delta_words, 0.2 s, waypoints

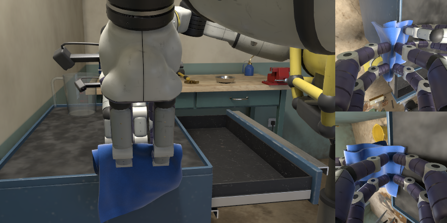R -85 247 604, 10 75 -66, -9 66 74, 7, tips 29 -16 234, 29 17 234, -29 17 234, -29 -17 234. L -46 190 506, -5 90 44, -11 -44 89, 3, tips 29 17 234, 29 -12 232, -29 -14 233, -29 15 233. Camera 1242, 0 24 97, 100 0 0

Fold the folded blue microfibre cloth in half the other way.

R down 1 near 1 cw 2 open 7i500506503m500501500r500500500 L right 1 down 4 near 8 tipnear 1 cw 3 close 3t501473487i500534482m500538479r500461479
